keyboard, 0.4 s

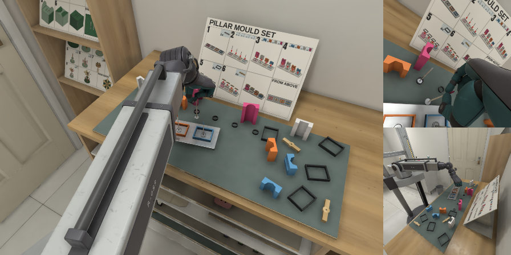R 3 578 650, -6 100 -6, 68 8 73, 0, tips 18 39 104, 20 53 103, 6 34 78, -8 30 70, -17 31 63. Base. Camera 710, -2 74 67, 100 3 0

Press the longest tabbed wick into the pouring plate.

> a107 r4 w5 thumb 0 1 -1 middle 0 0 -1 ring 0 0 -3
